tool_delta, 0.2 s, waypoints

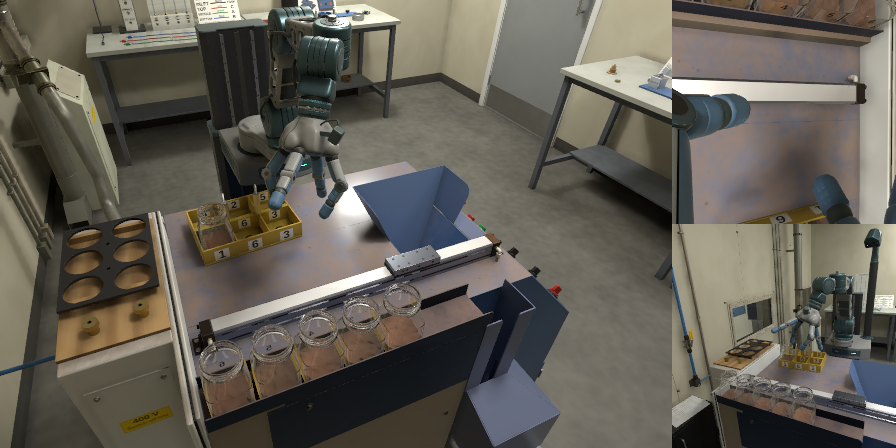R -61 471 657, -14 88 -45, -95 1 31, 73, tips 0 -46 157, 124 0 138, 0 46 157, -124 0 138. Base. Camera 696, 1 62 79, 100 -1 0

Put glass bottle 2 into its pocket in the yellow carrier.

R498444497501513496502t500499500i500500500m500501500r500500500 B500500500
